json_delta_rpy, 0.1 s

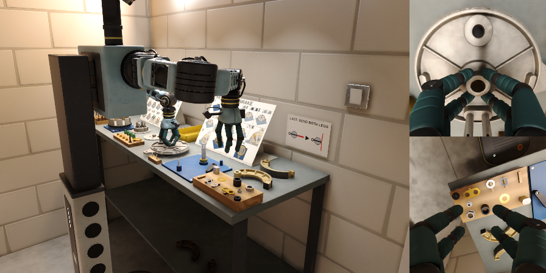R 303 -334 202, 0 0 -100, 27 96 0, 41, tips 19 -28 131, 19 29 131, -19 28 131, -19 -28 131. L 383 238 44, 0 0 -100, -100 -4 0, 10, tips 19 13 130, 19 -13 130, -19 -12 130, -19 12 130. Base. Camera -319 -1090 527, 55 79 -29, 82 -57 0

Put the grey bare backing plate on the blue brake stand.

{"left": {"position": {"x": -0.1, "y": -0.6, "z": 0.3}, "grip": 0.00}}
